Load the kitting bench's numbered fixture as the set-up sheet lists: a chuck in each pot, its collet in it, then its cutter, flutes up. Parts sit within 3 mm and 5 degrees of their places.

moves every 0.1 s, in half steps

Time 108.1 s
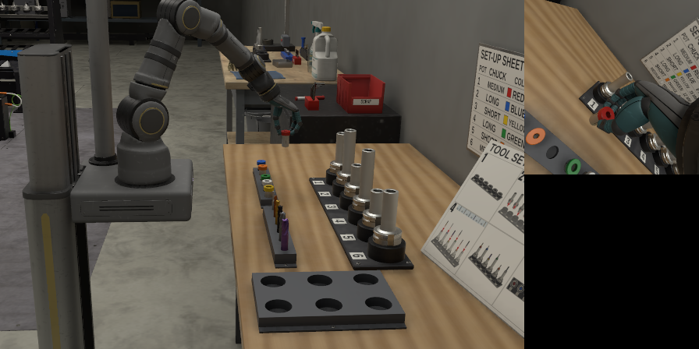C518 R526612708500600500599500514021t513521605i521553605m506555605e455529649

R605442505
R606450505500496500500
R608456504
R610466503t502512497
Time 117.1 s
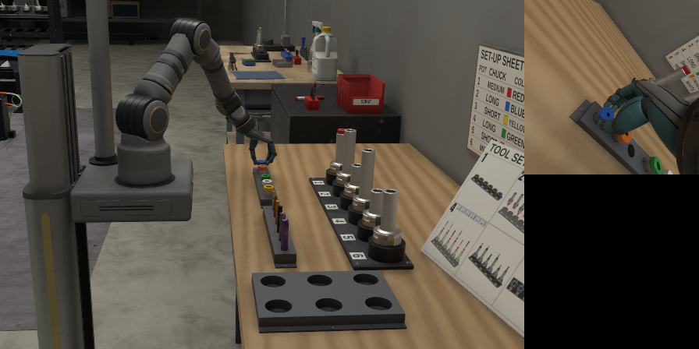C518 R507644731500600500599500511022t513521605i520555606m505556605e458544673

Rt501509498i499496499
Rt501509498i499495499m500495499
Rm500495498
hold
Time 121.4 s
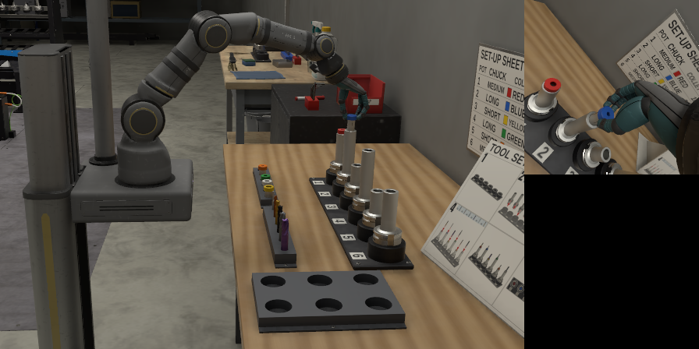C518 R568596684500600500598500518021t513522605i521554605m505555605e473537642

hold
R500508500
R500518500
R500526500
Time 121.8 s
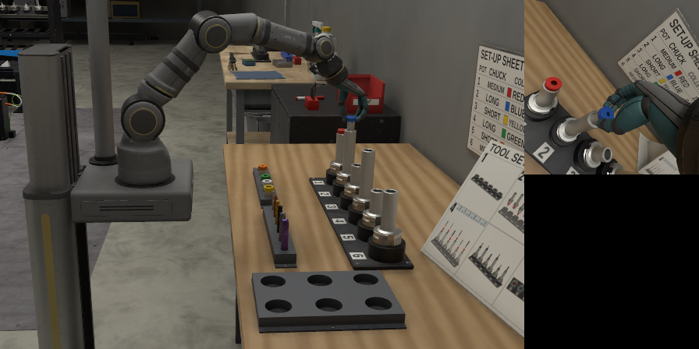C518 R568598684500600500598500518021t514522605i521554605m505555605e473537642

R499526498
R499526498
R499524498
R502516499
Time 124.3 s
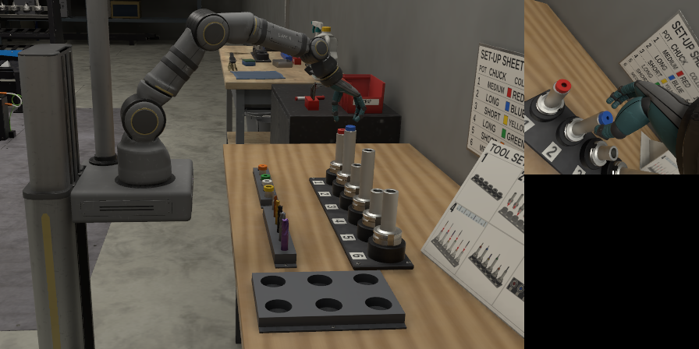C518 R563598689500600500598500517043t513511604i520567605m505567605e471536644

R420508567500502500500
R406520570
R401530568499504503500
R399536565
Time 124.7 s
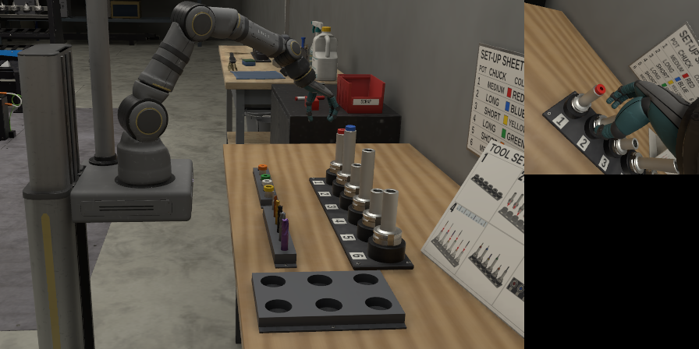C518 R546603702500600500599500515043t513511604i520567605m505567605e462532648

R399544558
R399550554500502500500
R401556549e475496517
R401564544500504500500
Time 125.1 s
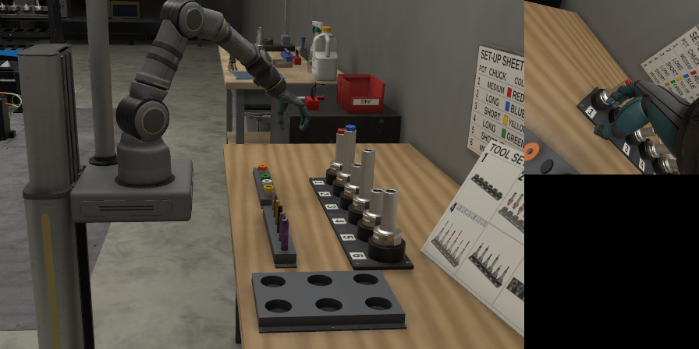C518 R526613713500600500599500514043t513511604i520567605m505567605e456530652

R406574536
R413582531501504502500
R429590522
R445592515
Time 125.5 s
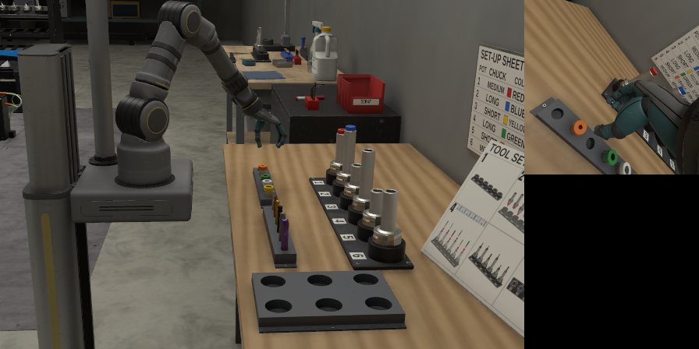C518 R510629718500600500599500512044t513511604i520567605m505567605e453532659

R468578507500502500500
R486556502
R497530497
hold
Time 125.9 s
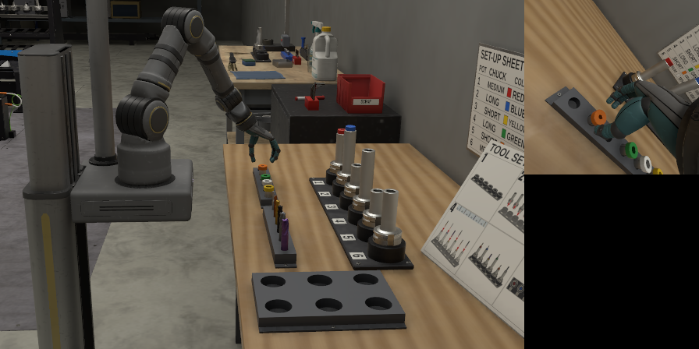C518 R507639719500600500599500511044t513511604i520567605m505567605e454536665

hold
hold
R502510499
R502522499
R502528499
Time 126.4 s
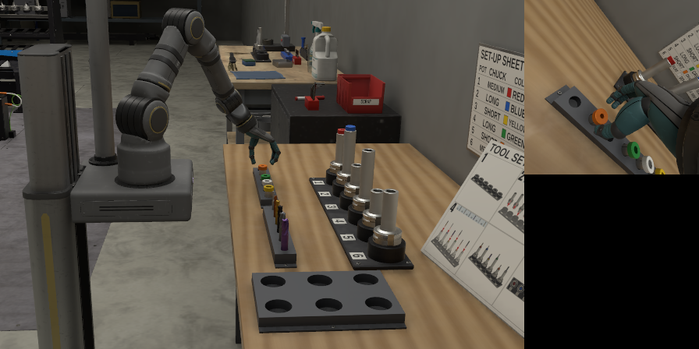C518 R507641719500600500599500511044t513511604i520567605m505567605e455537666

R500524500
R501516497
R501506497
hold
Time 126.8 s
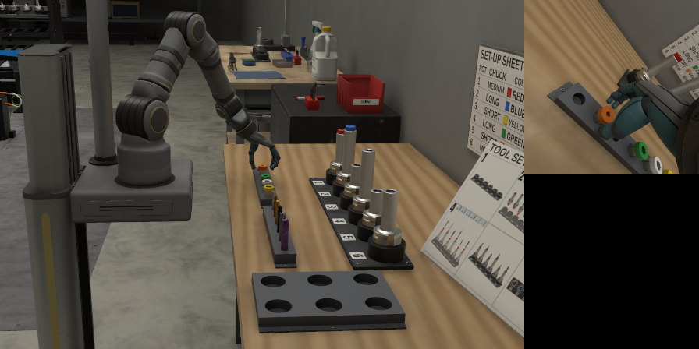C518 R507644719500600500599500511044t513511604i520567605m505567605e455538668

hold
Rt500503500i500497500m500497500
Rt500505500i500495500m500495500
Rt500505500i500495500m500495500
Rt500505500i500495500m500495500
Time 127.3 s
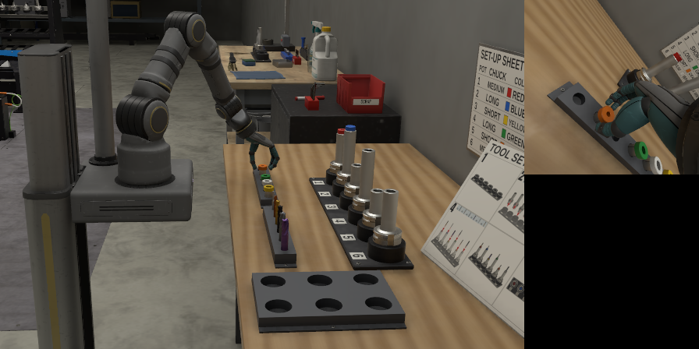C518 R507644719500600500599500511034t513516605i520562605m505563605e455538668

Rt500504500i500495500m500495500
Rt500504500i500495500m500495500
Rt500504500i500494500m500495500
Rt500504500i500494500m500495500
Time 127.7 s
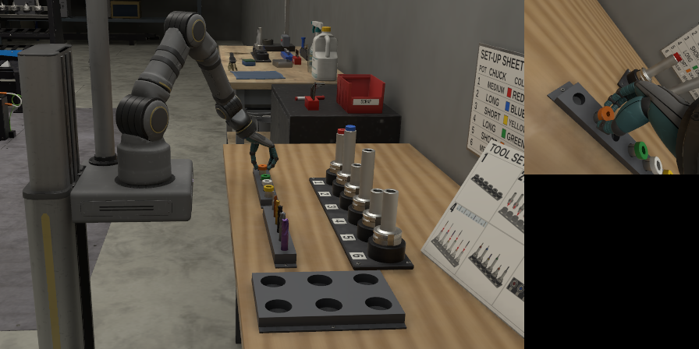C518 R507644719500600500599500511024t513520605i520556606m505557605e455538668

Rt500505500i500494500m500495500
Rt500503499i500499499m500499499
Rt500507499i499498499m500498499
Rt501511497i499496498m500497498
Rt501511497m500496498
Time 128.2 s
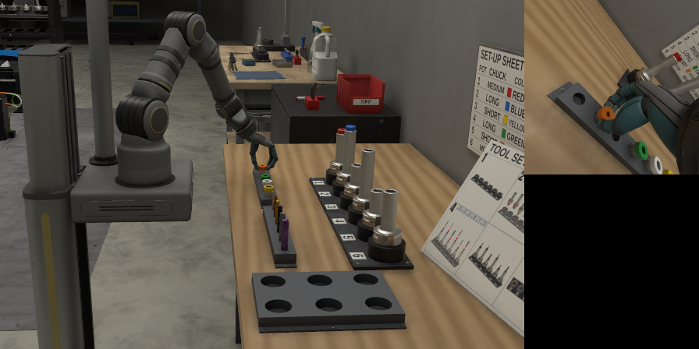C518 R507644719500600500599500511021t513521604i520555605m505556605e455538668

Rt501512497i499493498m500494498
hold
Rt501511498
hold
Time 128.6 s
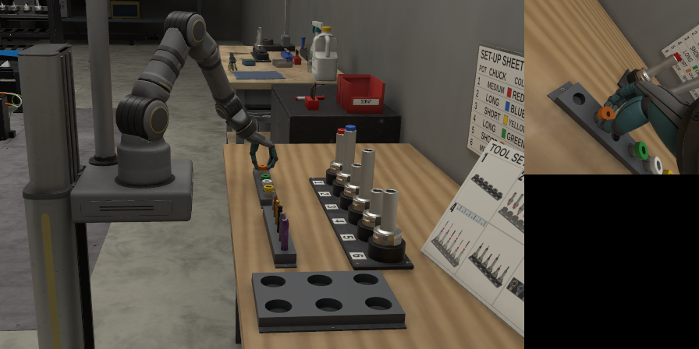C518 R507644719500600500599500511021t513521605i520554605m505555605e455538668

hold
R501482497
R501464497
R502450495
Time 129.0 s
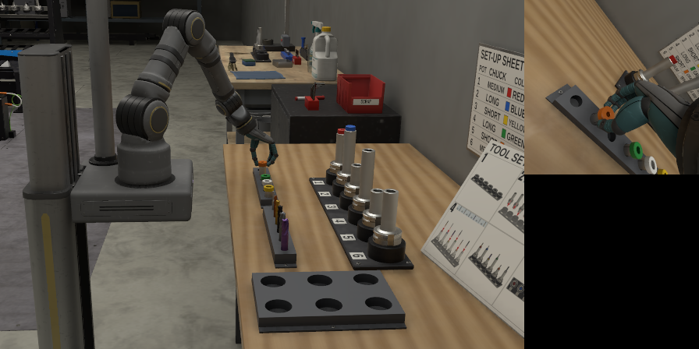C518 R507640719500600500599500511021t513521605i520554605m505555605e455537667

R505446487
R514446466
R525444441
R535446418500498500500
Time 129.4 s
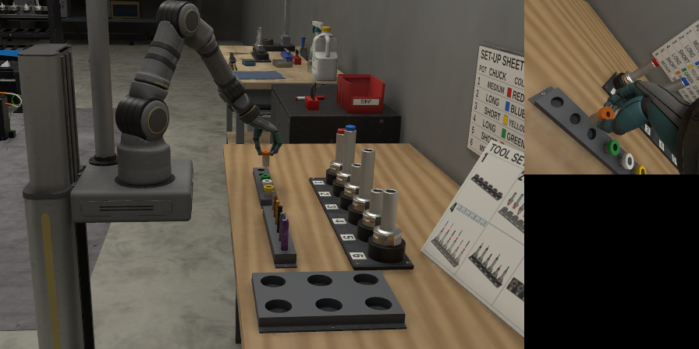C518 R510630711500600500599500512021t513521605i520554605m505555605e452531659

R541446402
R548450393
R551452391501498502500
R552456393
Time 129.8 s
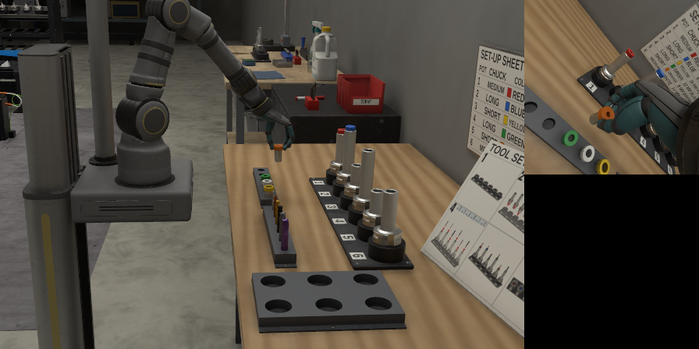C518 R519620692500600501599500513021t513521605i520554605m505555605e448526646

R555458394
R555460394
R558460392497498499500
R558462392
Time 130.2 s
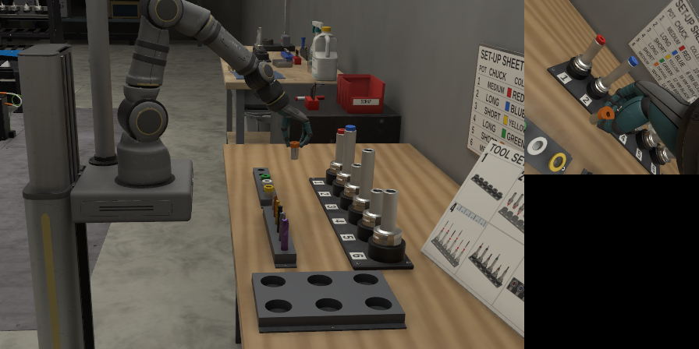C518 R530613671500600500599500514021t513521605i520554605m505555605e445524638

R561464393
R561466393500498500500
R563468393
R564470395
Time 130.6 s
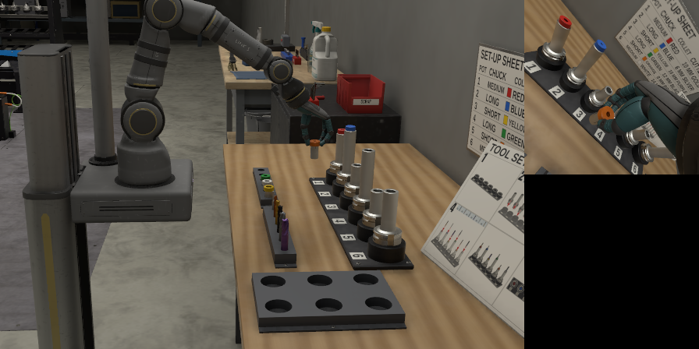C518 R542607651500600500599500514021t513521605i520554605m505555605e447524634

R566474394500498500500
R566478396
R568480395499496498500
R569486397
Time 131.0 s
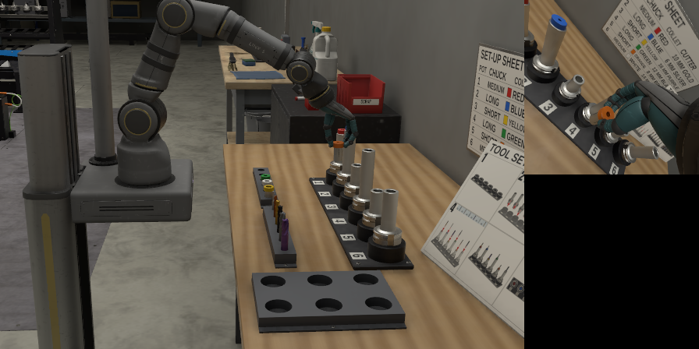C518 R555602631500600500599500516021t513521605i520554605m505555605e455526630

R571492396
R572502398
R571510402500498500500
R562524417
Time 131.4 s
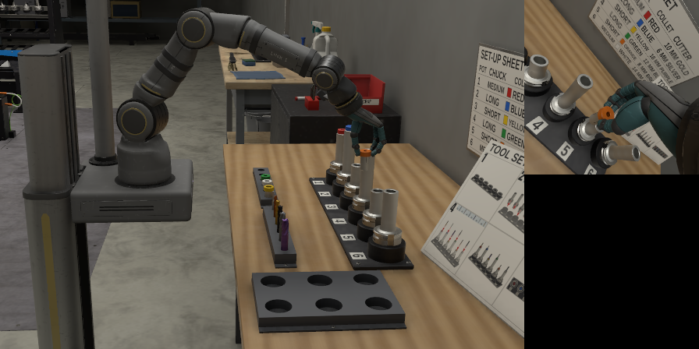C518 R568603612499600500598501517021t513521605i520554605m505555605e468534623

R551536437
R532542463t501512497i500495499
R516538480
R504524494499500498500
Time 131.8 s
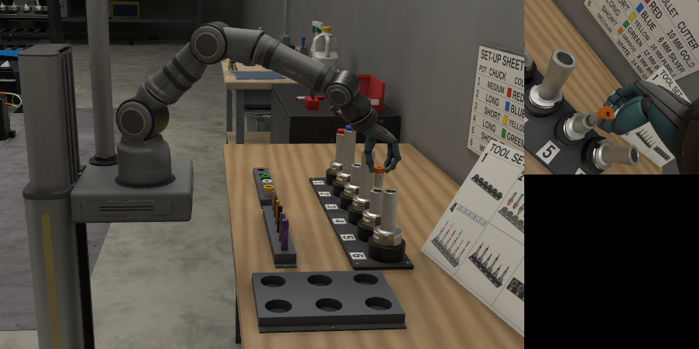C518 R574610605499600500598500517021t513522605i521555605m505555605e476541618

hold
hold
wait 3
R498500501
hold
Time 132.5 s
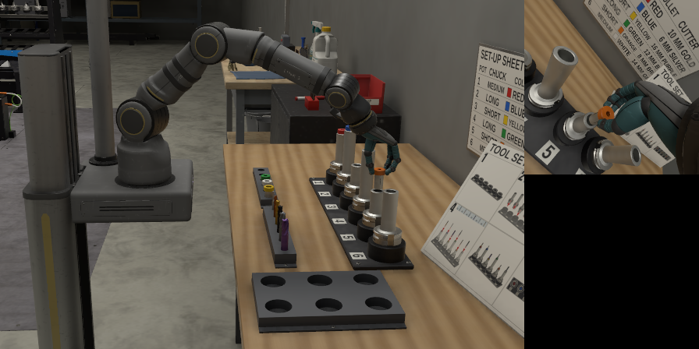C518 R574611605500600500598500518021t513522605i521555605m505555605e476541618

hold
hold
R500506500
R501512502
R500514500
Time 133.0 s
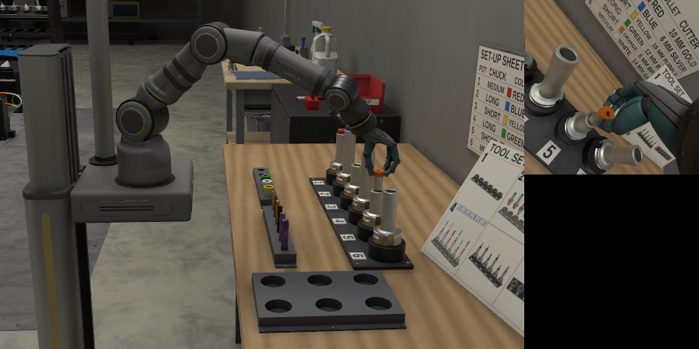C518 R574612606500600500598500518021t513522605i521555605m505555605e477541618

R502512499
hold
hold
R500500500
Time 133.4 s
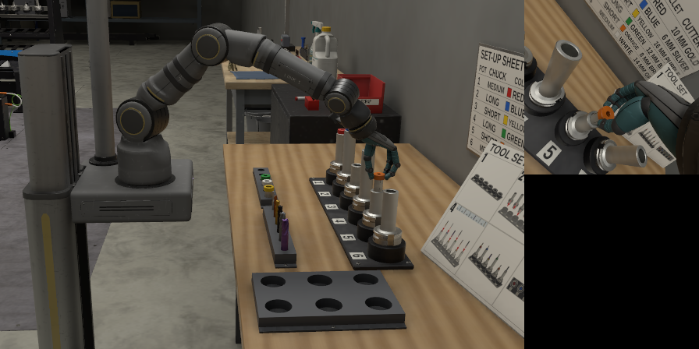C518 R574614606500600500598500517021t513522605i521555605m505555605e477542618

hold
hold
R500508500
R500518500
R500526500
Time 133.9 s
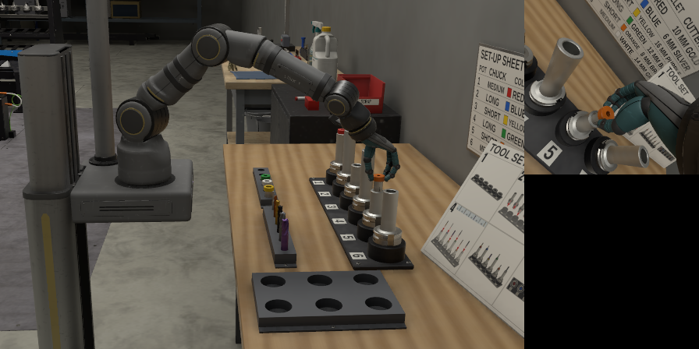C518 R574616606500600500598500518021t513522605i521555605m505555605e477542617

R500528500
R500526500t502512497i498494499
R500524500
hold
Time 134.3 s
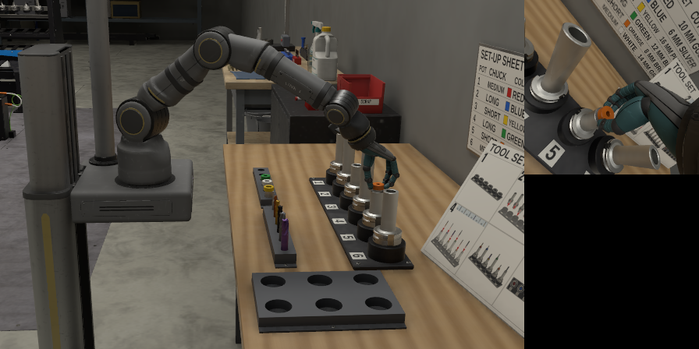C518 R574621606500600500598500517021t514522605i520555606m505555605e479544616

R500506500
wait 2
R500504500t500506499i500497499m500498500
Rt499500500i500500501m500500501
Rt500499500i500501500m500501500
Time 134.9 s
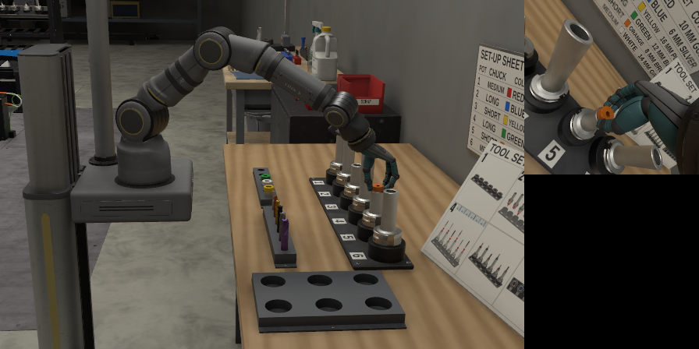C518 R574621606500600500598500518022t514521605i520555606m505555605e479544616

Rt500499500i500502500m500502500
Rt500498500i500503499m500503500
Rt500498500i500503500m500504501
Rt500492500i500510500m500511501
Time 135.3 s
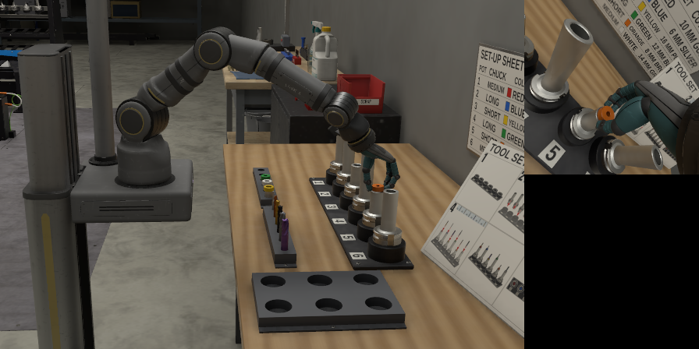C518 R574621606500600500598500517026t514518605i520558606m505556604e479544616

Rt499492500i500511500m500516501
Ri500508499
Rm500503500
hold
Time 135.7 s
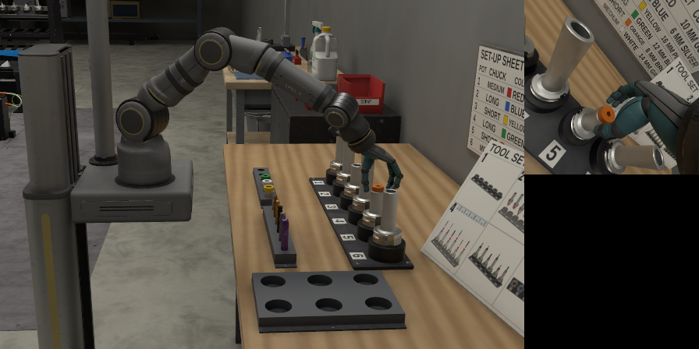C518 R574622606500600500598500518046t513511605i520568605m505570605e479544616

Rm500497500
R500490500
R500476500
R494468502
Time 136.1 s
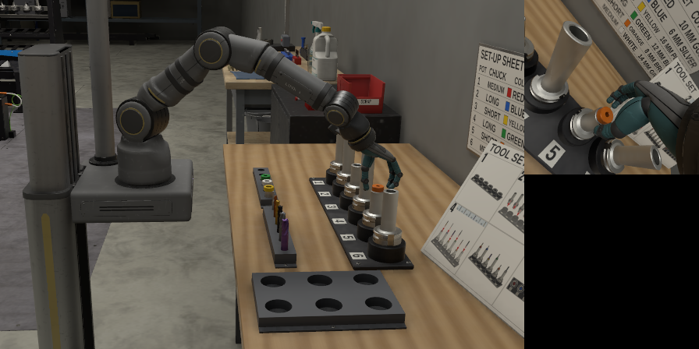C518 R574620606500600500598500517045t513510605i520568605m505568605e478544617

R486470508500504500500
R467476520500510500500i500499500
R442480538500514500500
R421482555501514502500
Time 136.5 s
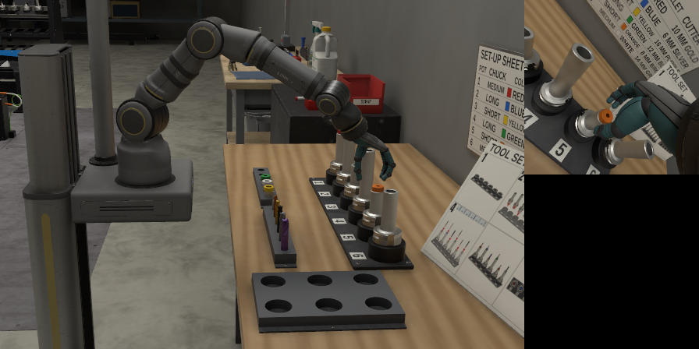C518 R568615609500600500599499512045t513510605i520568605m505568605e472537620

R408484570501514502500
R403490578501516502500
R401494584499516503500
R404498586499516503500
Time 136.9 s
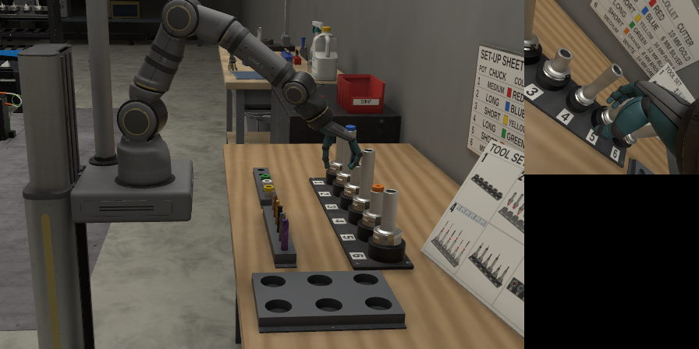C518 R550613624500600500600500502045t513510605i520567605m505568605e457527629

R409502587501516502500
R413506587501516502500
R418512587501516502500
R422518588501516502500
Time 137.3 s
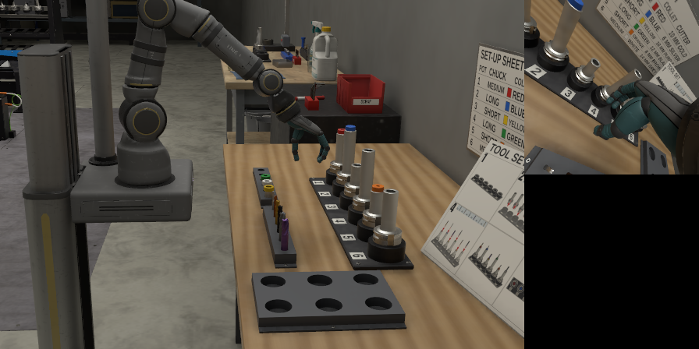C518 R533614640500600500600500492045t513510605i520567605m505568605e442523633

R426526590500516500500
R426536592500516500500
R430548591500516500500
R438564585500518500500
